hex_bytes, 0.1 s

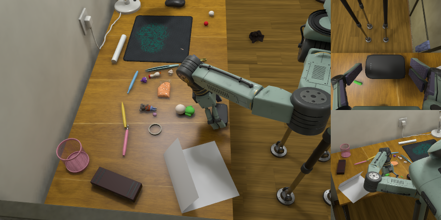R 143 863 634, 44 90 -5, -11 0 -99, 112. Camera 888, -5 79 61, 100 7 0

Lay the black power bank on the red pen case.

80080080080080080011F
